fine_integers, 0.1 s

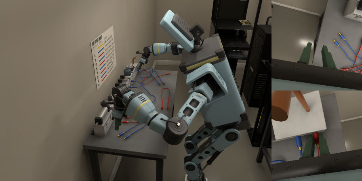R 615 -649 46, 43 0 -90, 2 -100 1, 13. L 486 446 187, 17 0 -99, 2 -100 0, 28. Base. Camera 148 1340 916, 22 -85 -48, -97 -23 -4
61543,-64919,4621,30623,296,6970,1348,48596,44590,18723,31303,280,2632,2830,0,0,0

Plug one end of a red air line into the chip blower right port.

61430,-64925,4721,30623,295,6968,2848,48561,44614,18728,31299,278,2640,2830,-6,-4,-1
